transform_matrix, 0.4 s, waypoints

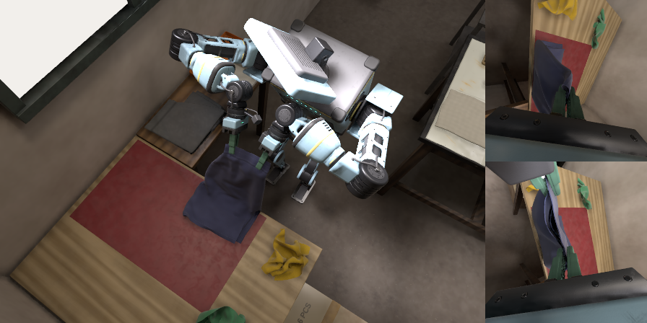R 488 -88 311, 61 31 -73, 76 6 65, 6. L 479 24 311, 65 -4 -76, 76 6 65, 5. Base. Camera 912 272 1364, -35 -26 -90, -60 80 0
right matrix: -0.241 0.758 0.606 0.488 0.950 0.057 0.307 -0.088 0.198 0.650 -0.734 0.311; gripper: 0.006
left matrix: -0.023 0.756 0.655 0.479 0.997 0.061 -0.035 0.024 -0.067 0.652 -0.755 0.311; gripper: 0.005
base: 0.000 0.000 0.000

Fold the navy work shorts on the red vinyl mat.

right matrix: -0.222 0.854 0.471 0.526 0.949 0.079 0.304 -0.077 0.222 0.514 -0.828 0.271; gripper: 0.007
left matrix: -0.051 0.857 0.512 0.517 0.996 0.084 -0.040 0.035 -0.078 0.508 -0.858 0.271; gripper: 0.000
